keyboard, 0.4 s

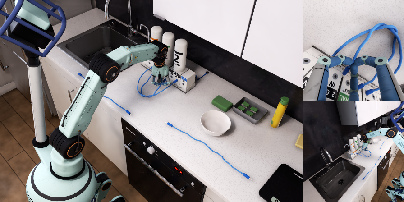R 53 1119 1258, 8 99 8, -82 2 57, 3, tips 0 -11 133, 8 5 133, -6 5 131. Base. Camera 2080, 0 71 71, 100 0 0

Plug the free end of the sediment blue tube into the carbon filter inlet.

> d8 w3 i1 e5 x3
